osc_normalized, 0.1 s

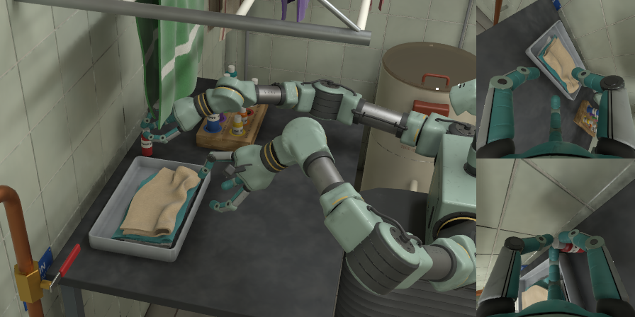R 834 -74 89, 86 24 -44, -42 -13 -90, 14, tips 0 -13 143, 15 5 144, -15 5 144. L 561 239 188, 74 -7 -67, 67 -5 74, 59, tips 0 38 147, 32 -18 146, -32 -19 146. Base. Camera 270 1289 1027, 19 -80 -57, -97 -25 3

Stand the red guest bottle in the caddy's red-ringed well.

[-0.069, -0.007, 0.031, 0.000, 0.000, 0.000, 1.00, 0.000, 0.000, 0.000, 0.000, 0.000, 0.000, 0.000, 0.000, 0.000, 0.000, 0.000, 0.000, 0.000, 0.000, 0.000, 0.17, 0.000, 0.000, 0.000, 0.000, 0.000, 0.000, 0.000, 0.000, 0.000, 0.000, 0.000, 0.000]
